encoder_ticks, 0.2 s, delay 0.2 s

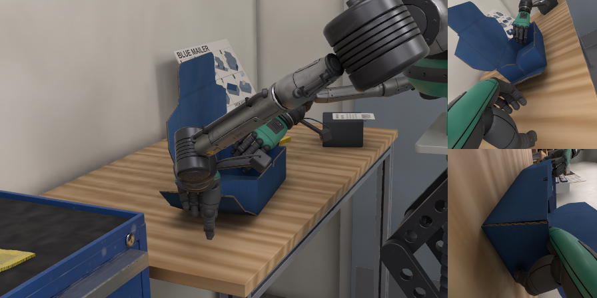R joints 26 43 -44 97 83 -36 -94, 501 -90 27, 63 18 -75, -15 98 11, 6, tips 13 37 122, 21 57 124, 4 58 125, -13 59 122, -28 61 110. L joints 4 91 -34 103 147 -40 -94, 370 335 60, 10 -21 -97, -43 87 -23, 45, tips 16 -17 124, 21 -77 125, 4 -77 125, -13 -77 122, -28 -80 109. Torso joints 349. Base. Camera -151 1273 484, 45 -86 -26, -89 -45 -3
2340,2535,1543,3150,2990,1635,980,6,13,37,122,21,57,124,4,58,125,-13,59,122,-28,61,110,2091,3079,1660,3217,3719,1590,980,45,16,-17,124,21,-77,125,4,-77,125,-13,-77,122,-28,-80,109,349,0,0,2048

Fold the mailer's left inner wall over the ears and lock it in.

2325,2523,1543,3128,3007,1657,927,0,16,46,120,21,55,123,4,57,124,-12,57,121,-27,59,109,2093,3074,1663,3216,3711,1588,987,45,16,-17,124,20,-77,125,4,-77,125,-13,-77,122,-28,-80,109,349,0,0,2048
